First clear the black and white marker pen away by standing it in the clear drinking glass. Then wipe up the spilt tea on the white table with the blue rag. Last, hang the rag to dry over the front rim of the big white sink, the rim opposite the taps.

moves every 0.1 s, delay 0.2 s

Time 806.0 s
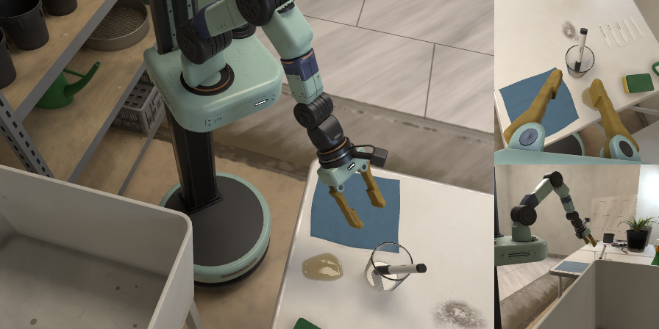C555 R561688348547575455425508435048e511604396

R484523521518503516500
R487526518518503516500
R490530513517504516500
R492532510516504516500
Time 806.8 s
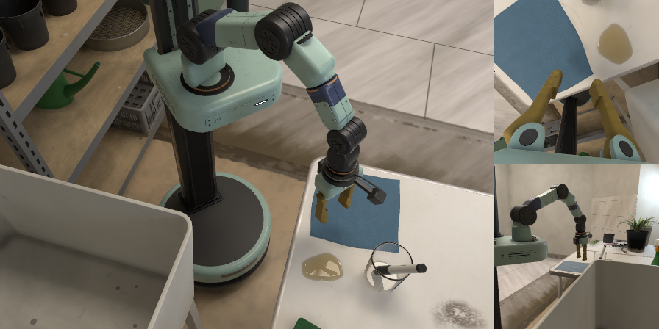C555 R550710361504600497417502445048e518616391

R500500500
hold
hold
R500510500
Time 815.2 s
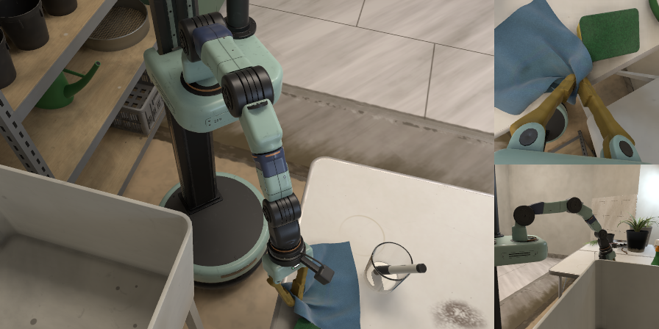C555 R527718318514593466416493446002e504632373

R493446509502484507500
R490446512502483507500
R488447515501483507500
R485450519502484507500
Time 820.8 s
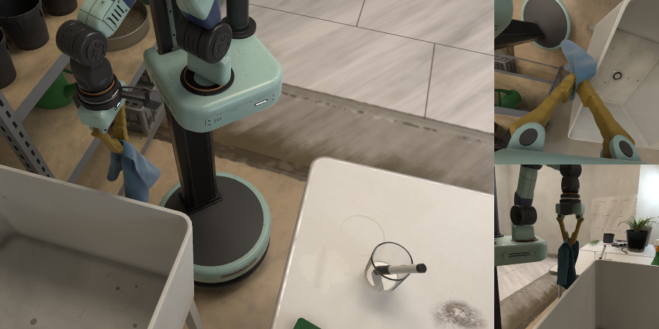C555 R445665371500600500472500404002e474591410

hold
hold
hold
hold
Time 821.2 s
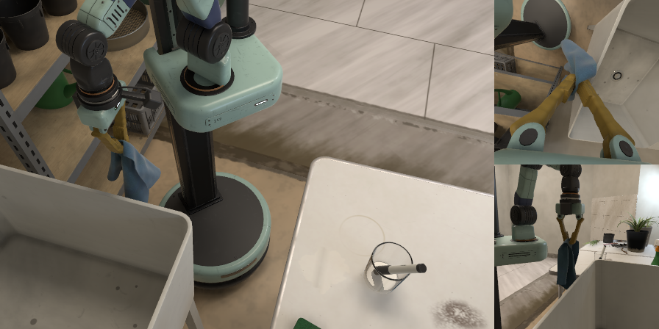C555 R445665371500600500472500404002e474591410

hold
hold
hold
hold
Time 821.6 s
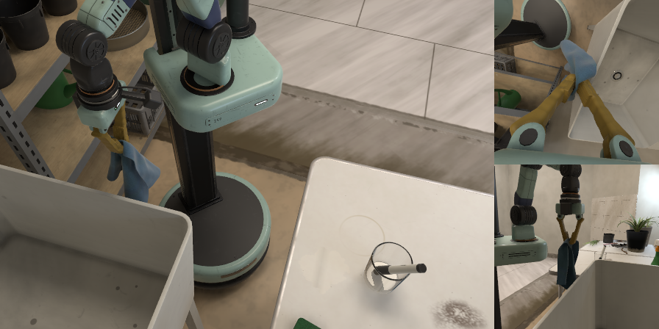C555 R445665371500600500472500404002e474591410

hold
hold
hold
hold
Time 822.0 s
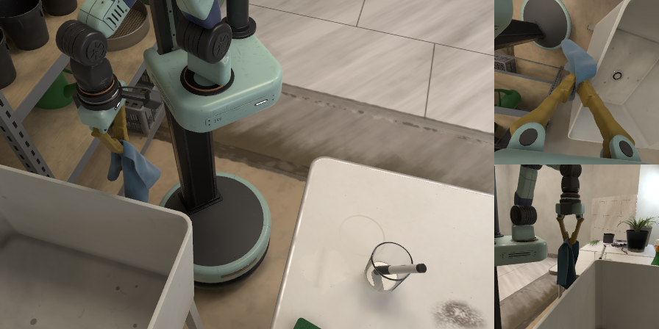C555 R445665371500600500472500404002e474591410

hold
hold
hold
hold
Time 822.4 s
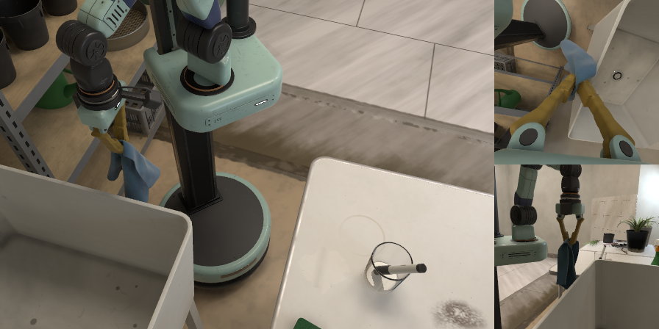C555 R445665371500600500472500404002e474591410

hold
hold
hold
hold
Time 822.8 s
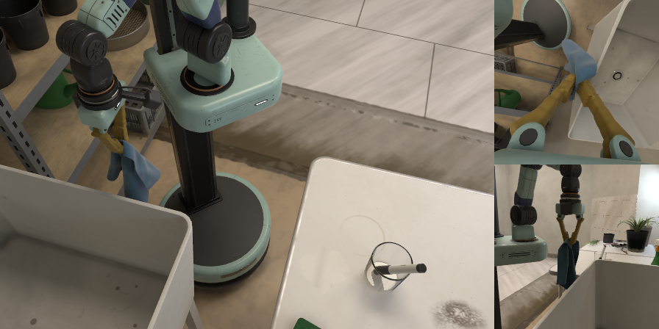C555 R445665371500600500472500404002e474591410

hold
R496506488
R493512476
R491515469
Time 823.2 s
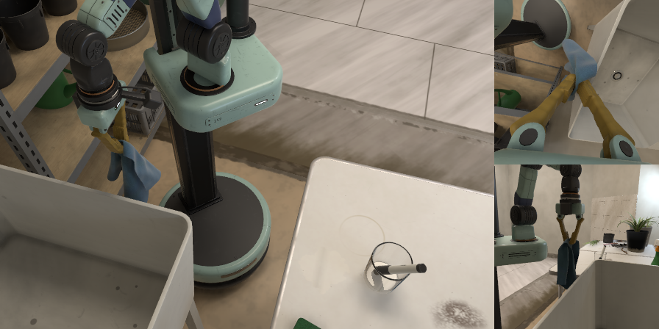C555 R445665370500600500472500404002e474591410

R490515468
R490514468
R490512467
R490513467
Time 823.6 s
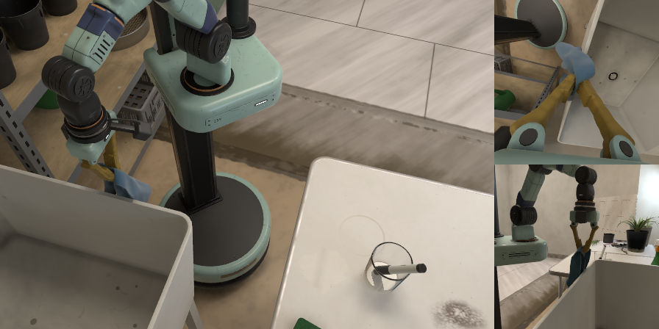C555 R441671358501600501472501404002e468596399

R491515468
R492521473
R494527479
R496532488
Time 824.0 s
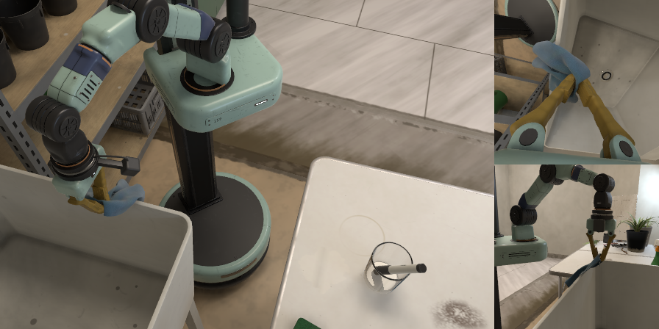C555 R438678344500600501472501404002e463606388

R498534495
R500532501
R501527503
R501516503
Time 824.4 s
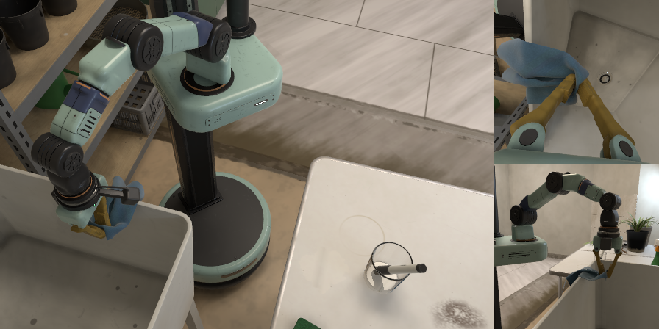C555 R436691340500600501472501404002e460615382

hold
hold
hold
hold
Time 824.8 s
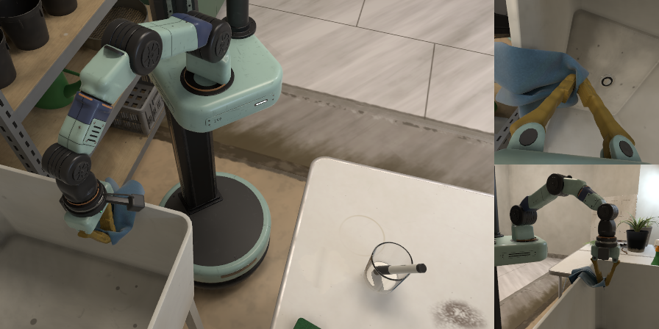C555 R437697341500600500472500404002e459616381

hold
hold
hold
hold
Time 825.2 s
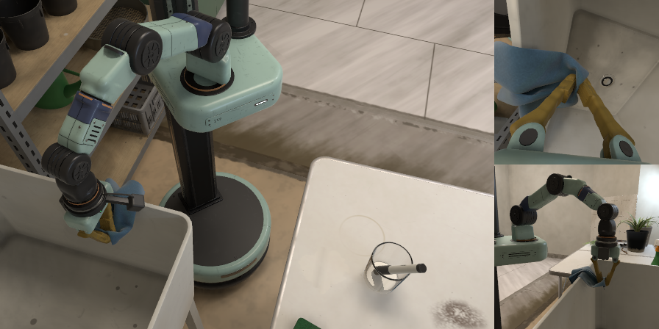C555 R437697341500600500472500404002e459616381

hold
hold
hold
hold
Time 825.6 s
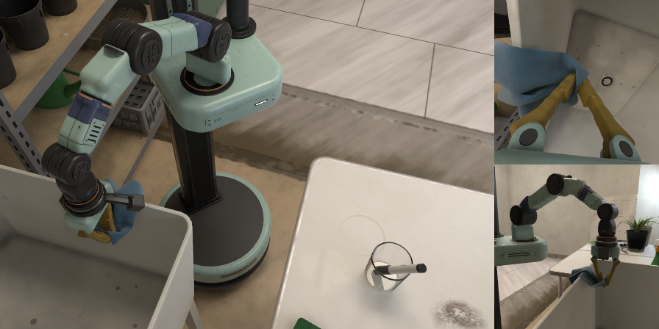C555 R437697341500600500472500404002e459616381

hold
hold
hold
hold
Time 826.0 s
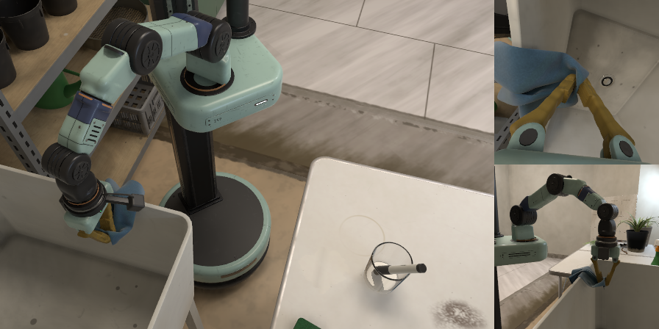C555 R437697341500600500472500404002e459616381

hold
hold
hold
hold
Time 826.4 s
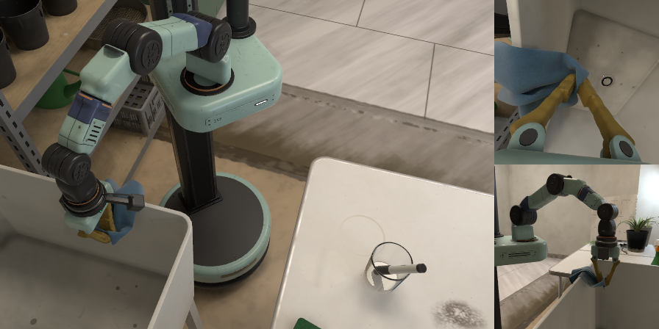C555 R437697341500600500472500404002e459616381

hold
R500500500500500500528
hold
hold
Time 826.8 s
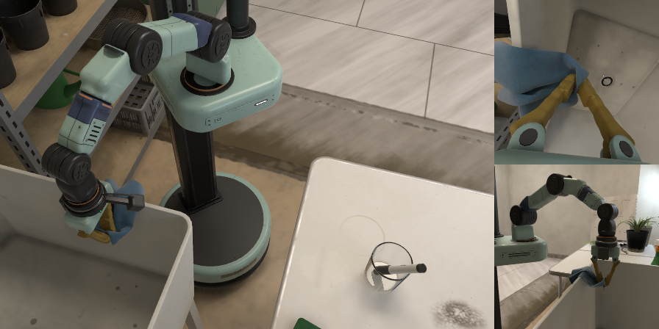C555 R437697341500600500472500404002e459616381

hold
hold
hold
hold
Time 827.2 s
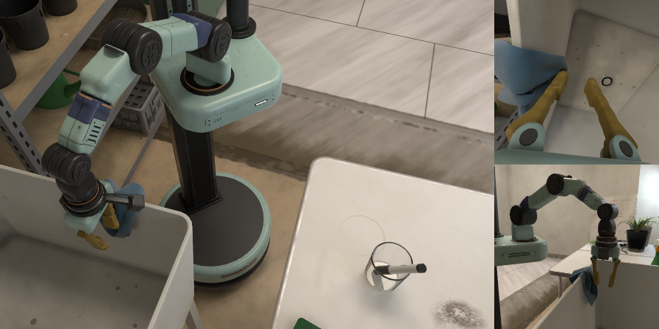C555 R437697341500600500472500404030e459616381

R500492498
R499479496
R499467495
R499461495
